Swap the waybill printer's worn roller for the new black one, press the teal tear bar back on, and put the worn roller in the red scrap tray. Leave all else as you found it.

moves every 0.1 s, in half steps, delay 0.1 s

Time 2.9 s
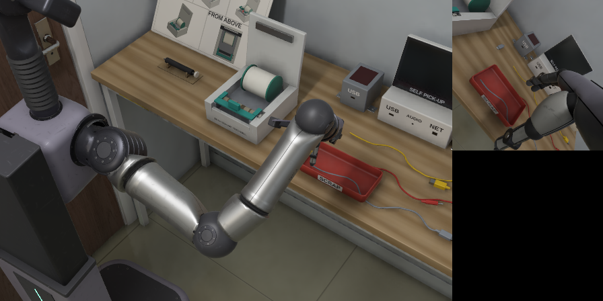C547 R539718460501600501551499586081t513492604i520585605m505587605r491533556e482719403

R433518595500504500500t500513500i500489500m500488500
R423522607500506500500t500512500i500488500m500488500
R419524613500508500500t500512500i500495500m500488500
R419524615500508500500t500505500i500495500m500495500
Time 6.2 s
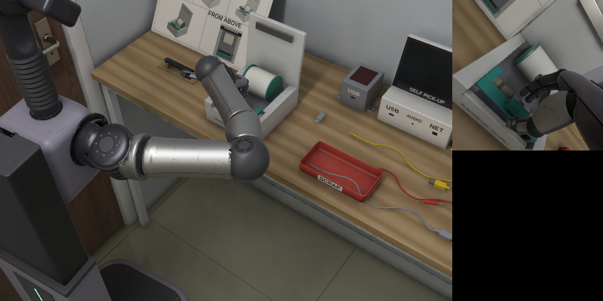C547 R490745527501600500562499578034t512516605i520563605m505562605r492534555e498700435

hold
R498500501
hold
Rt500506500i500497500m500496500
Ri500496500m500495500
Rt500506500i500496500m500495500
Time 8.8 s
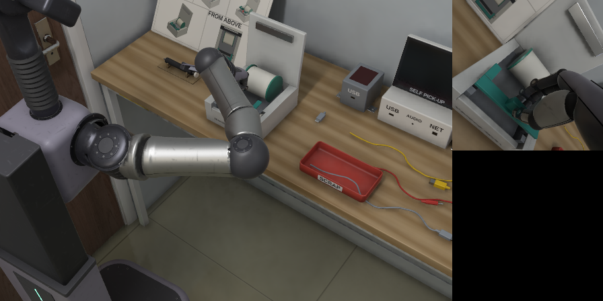C547 R490739527501600500562499578004t513530604i522547605m506548606r492534550e498698435

hold
R476488515t502514495i497493498m499492497
R454476532498500501500t500501500i500499500m501500500r500500501e504478549
R422472556492500503500t500499500i500501500m500501500
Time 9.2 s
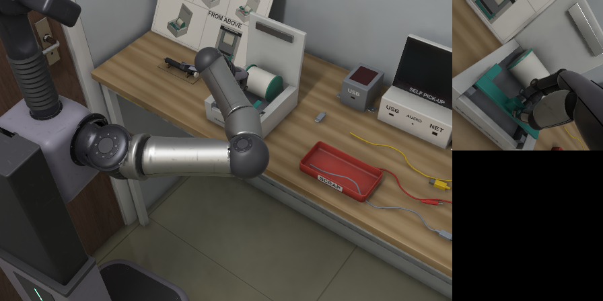C547 R489739528501600500562499578005t513530604i521547605m506548606r492534549e498698436

R401480571489500506500
R389490582485500506500t500501499i500500499
R385498586483502508500m500499500e469456646
R388516581483502508500t500502500i500499500
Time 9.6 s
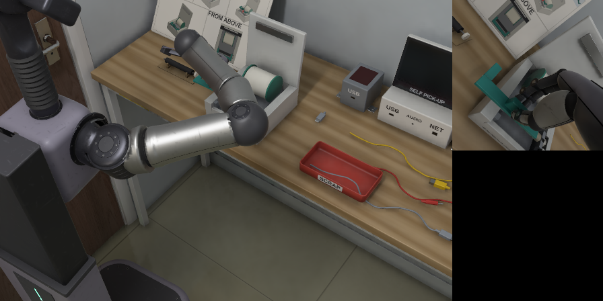C547 R475735539498600495562505578008t513528605i522548605m506549606r492534550e498690454

R396538575484502509500t500505499i498497500m499496499r500500505
R414564562486500508500t501512496i497494498m498493496r500500504
R433586547488500507500t502518494i497491497m498490495r500501500e467528587
R457600529490500507500t502514495i498493497m499493496r500500498
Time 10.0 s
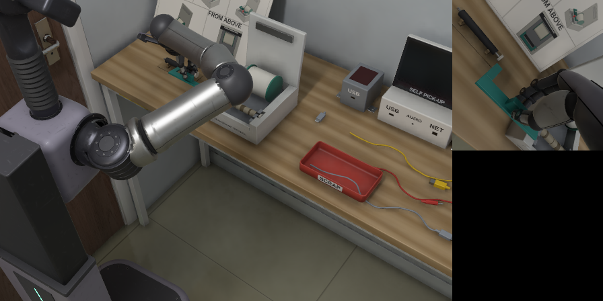C547 R457740552493599484562516576006t512529604i521548606m505548606r492533553e490686477

R475602516494500505500t501512496i499494498m500495498
R489584508t501511497r500500498
R494560502498500501500t501510497i499495498r500500498
R497532500t501509497m500495498r500500498
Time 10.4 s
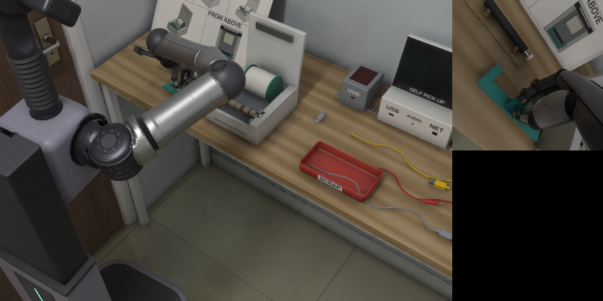C547 R451757556490597479562522575006t512530604i521547605m505548605r492534551e487693487

Rt501508497i499497498m500496498r500501498
Rt500506498i499497499m500497498
hold
Rt501510497i499495499m500495498r500501499
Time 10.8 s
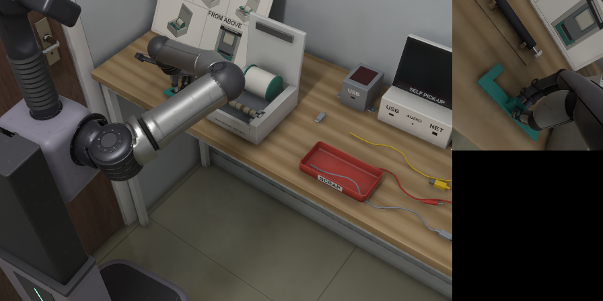C547 R451762556489597479562523575006t512529604i520548605m505548605r492535548e487694487

Rt501509497m500495498
Rt500503499i500499499m500498499
R500496500t500499500i500501500m500501500r500499501
Rt500498500i500503500m500502500
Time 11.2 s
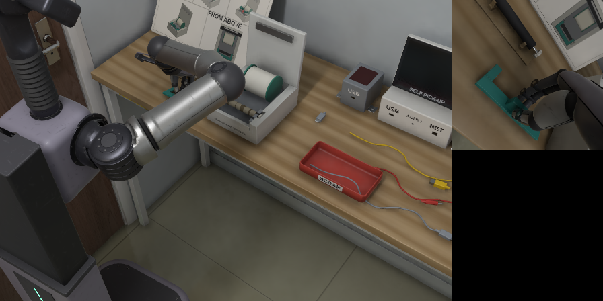C547 R451762556489597479562523575006t512529604i520548605m506548605r492536548e487694487

Rt500497500i500504500m500504500
Rt500496500i500505500m500504500
R497494500t500489500i500512500m500512500r500500503
R499468498r500499505e502494493
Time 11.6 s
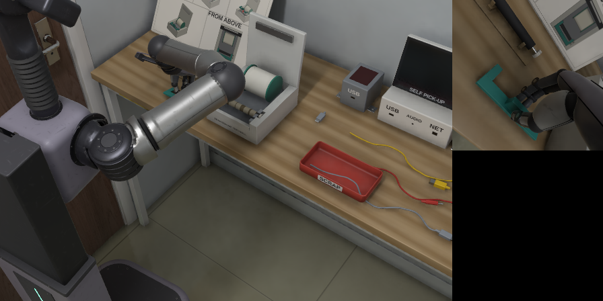C547 R451761556489597479562523575013t512526604i520552605m506552605r492535549e487694487

R505438496502500499500t501493500
R525416484505500496500r500500504
R550410467509500496500
R577422450512500493500e543480403
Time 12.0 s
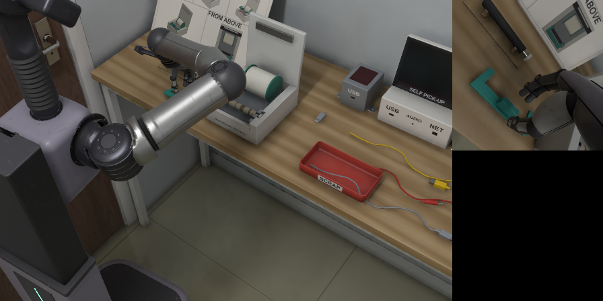C547 R453753555490598480562522575033t513517604i520562605m506562605r492534554e488691485

R599440439516498491500r500500501
R614460432517498490500
R620474430517498490500
R620486430518500491500e527540362
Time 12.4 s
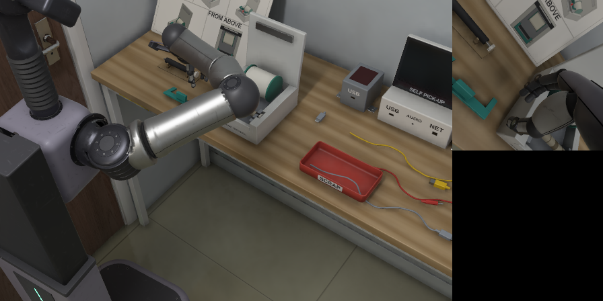C547 R469742546495599489562512577033t513517604i520562605m506562605r492534555e495689466

R615498434516500491500
R595518444512500493500
R569538459
R538548477
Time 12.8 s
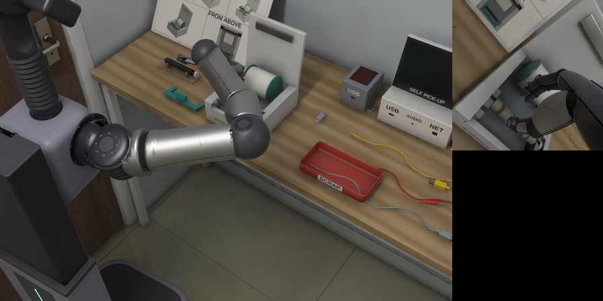C547 R489741535500600499562501578033t513517604i520562605m506562605r492534555e499696443

R516550491
R504542499
R498536501
R497522500
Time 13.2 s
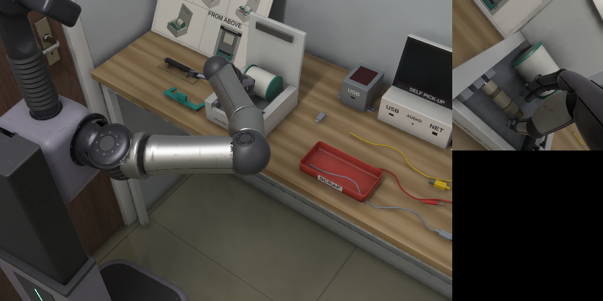C547 R494749532500600500562500578033t513517604i520562605m506562605r492534555e499700439

hold
hold
hold
Rt500504500i499496500m499495500
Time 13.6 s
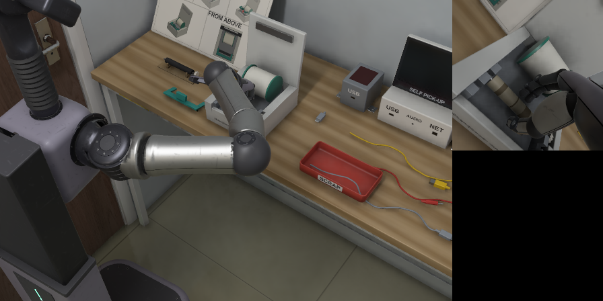C547 R494752531500600500562500578033t513517604i520562605m506562605r492534555e499701439

R498498501t500505500i499495500
Ri500495500m500495500
Rt500504500i500495500m500495500
Rt500504500i500495500m500495500
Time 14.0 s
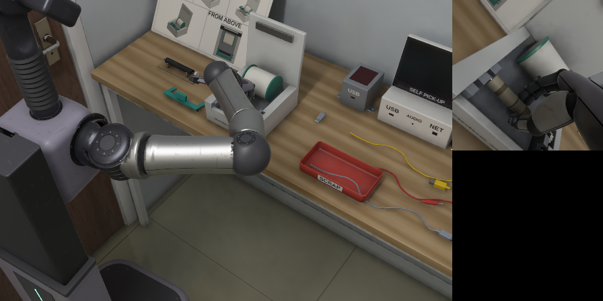C547 R494752532500600500562500578024t513521604i520557605m505557605r492534555e499701439

Ri500495500m500495500
Rt500504500i500495500m500494500
Rt500504500i500495500m500494500
R497496500t499500500i500499500m500499500
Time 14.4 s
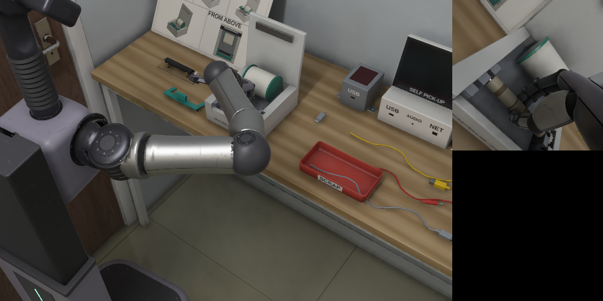C547 R494752532500600500562500578015t513524605i520552606m505552606r492534555e499701439

R497486500t500505499i499497499m500497498r500500499
R497470500t501511497i499495498m500495497r500500497
R494446502t501514495i499493497m500493496
R486428505t501511496i499494498m500493497
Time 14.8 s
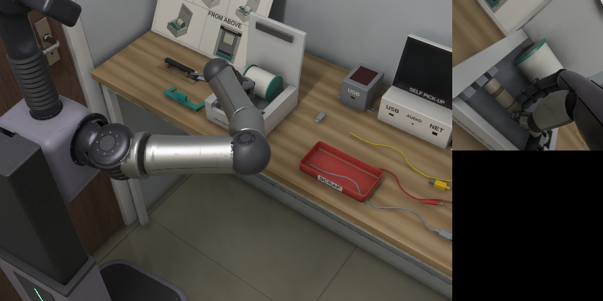C547 R494749532500600500562500578006t513530603i519549605m505549604r492534554e499700439

R469422518t500507498i500496499r500500498
R447426532t499493504i501502502m500501503r500500503e499468546
R421444551t499495504i501500502m500500503
R402466566t499497502i500499501m500499502
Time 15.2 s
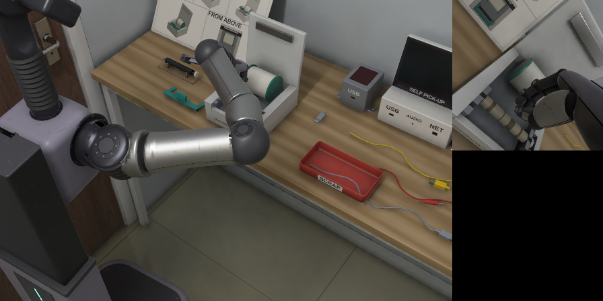C547 R487736536500600500562500578002t513532604i520547605m505546605r492534554e499694445

R389488575t500503500i500495500m500496500
R384506579t500505500e475466621
R383518577502500499500
R382524576t500502499m500498499
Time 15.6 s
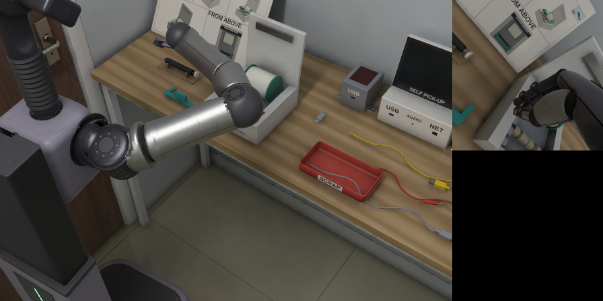C547 R470735548501600500562500578000t513534605i520543605m506543605r492534555e496688461

R381526574t501508497i499495498m499495498r500500499e446490622
R381526574t501513494i498493497m499493496r500500497
R383528574t501514494i498492497m499493496
R386530575e421510609
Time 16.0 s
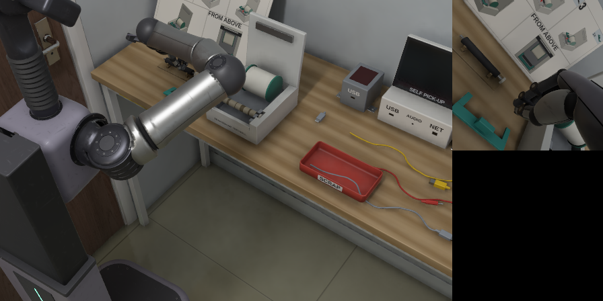C547 R450740561501600500562499578000t513536604i520541605m505541605r492534554e488686482

R388536574t501512495r500500498
R389542572r500500498
R396556568r500500498e409536583
R407566559r500500498
